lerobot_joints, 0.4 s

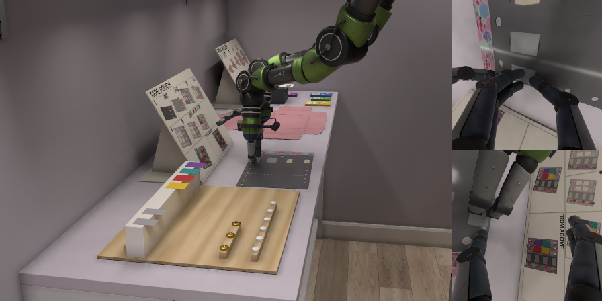R joints -6 24 50 21 -81 -43, 609 -31 69, 34 70 -63, 65 31 69, 126, tips 0 -75 146, 12 74 147, -12 74 147. L joints -23 23 51 -13 -84 -51, 542 4 22, 9 -39 -92, -21 89 -40, 8, tips 0 13 145, 12 -12 147, -12 -12 147. Torso joints 777. Base. Camera -81 1583 562, 40 -87 -29, -91 -41 -3
{"right_j1.pos": -6.4, "right_j2.pos": 23.8, "right_j3.pos": 49.6, "right_j4.pos": 20.9, "right_j5.pos": -81.5, "right_j6.pos": -43.0, "right_grip.pos": 100, "right_thumb_x.pos": 0.0, "right_thumb_y.pos": -74.9, "right_thumb_z.pos": 145.8, "right_index_x.pos": 11.5, "right_index_y.pos": 74.4, "right_index_z.pos": 146.7, "right_middle_x.pos": -11.5, "right_middle_y.pos": 74.3, "right_middle_z.pos": 146.7, "left_j1.pos": -22.9, "left_j2.pos": 22.7, "left_j3.pos": 50.8, "left_j4.pos": -13.3, "left_j5.pos": -83.5, "left_j6.pos": -51.3, "left_grip.pos": 6, "left_thumb_x.pos": 0.0, "left_thumb_y.pos": 13.0, "left_thumb_z.pos": 145.4, "left_index_x.pos": 11.5, "left_index_y.pos": -11.9, "left_index_z.pos": 146.7, "left_middle_x.pos": -11.5, "left_middle_y.pos": -11.6, "left_middle_z.pos": 146.7, "t1.pos": 776.9, "forward.pos": 0.0, "left.pos": 0.0, "turn_left.pos": 0.0}

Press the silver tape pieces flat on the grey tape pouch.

{"right_j1.pos": -6.2, "right_j2.pos": 23.0, "right_j3.pos": 46.5, "right_j4.pos": 23.3, "right_j5.pos": -75.5, "right_j6.pos": -46.2, "right_grip.pos": 100, "right_thumb_x.pos": 0.0, "right_thumb_y.pos": -91.9, "right_thumb_z.pos": 136.2, "right_index_x.pos": 11.5, "right_index_y.pos": 73.6, "right_index_z.pos": 146.8, "right_middle_x.pos": -11.5, "right_middle_y.pos": 74.2, "right_middle_z.pos": 146.7, "left_j1.pos": -24.4, "left_j2.pos": 25.5, "left_j3.pos": 46.5, "left_j4.pos": -12.9, "left_j5.pos": -82.4, "left_j6.pos": -49.7, "left_grip.pos": 0, "left_thumb_x.pos": 0.0, "left_thumb_y.pos": 12.4, "left_thumb_z.pos": 145.4, "left_index_x.pos": 11.5, "left_index_y.pos": -12.1, "left_index_z.pos": 146.7, "left_middle_x.pos": -11.5, "left_middle_y.pos": -11.5, "left_middle_z.pos": 146.2, "t1.pos": 775.0, "forward.pos": 0.0, "left.pos": 0.0, "turn_left.pos": 0.0}
